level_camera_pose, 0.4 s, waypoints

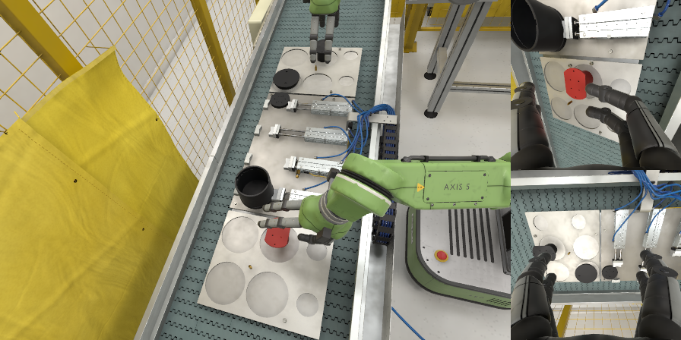R 94 506 714, 0 100 0, -27 0 -96, 126, tips 18 -74 147, 18 74 147, -18 74 147, -18 -74 147. L -6 611 226, -36 93 10, 89 38 -25, 69, tips 18 -7 137, 18 -92 137, -18 -92 137, -18 -7 134. Camera 695, -16 83 53, 98 18 0
R524627428500600500473500404126t500500500i500500500m500500500r500500500 L498653306464593510589538475069t500500500i500500500m500500500r500500500

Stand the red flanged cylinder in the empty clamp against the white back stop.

L496660307464593510589538475069
